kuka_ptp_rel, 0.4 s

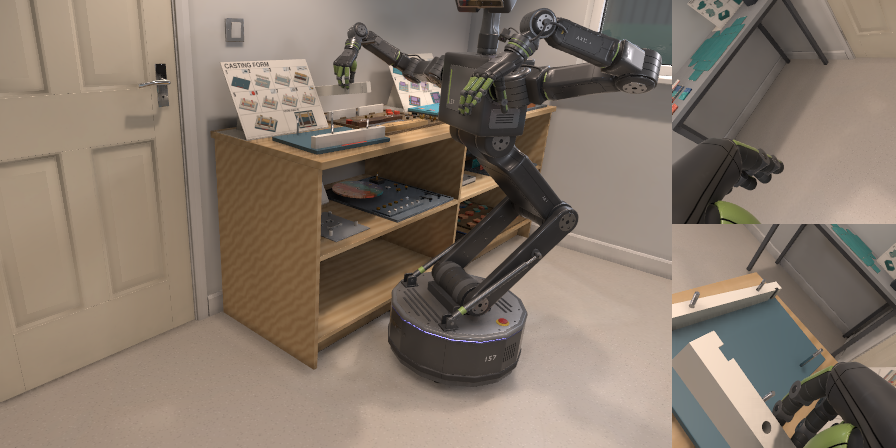R joints 127 100 -98 99 114 -92 -40, 327 -480 1003, 0 0 -100, 70 71 0, 16, tips 23 30 124, 25 63 125, 1 57 124, -10 41 58, -20 38 54. L joints 67 121 -38 125 110 -72 15, 281 430 1058, 0 1 -100, -100 0 0, 96, tips 15 12 123, 21 -106 124, 4 -106 125, -13 -107 122, -28 -104 102. Torso joints 323. Base. Camera 1008 1546 1254, -29 -88 -37, -96 29 3

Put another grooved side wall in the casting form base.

R: PTP_REL {A1 -3.28, A2 -9.85, A3 -2.94, A4 -5.58, A5 7.70, A6 0.26, A7 -12.38}
R: GRIP(1.1)
R: SET_little({little_x -1.8, little_y 0.1, little_z 0.8})
L: PTP_REL {A1 0.05, A2 0.05, A3 -0.02, A4 0.03, A5 0.03, A6 0.00, A7 -0.02}
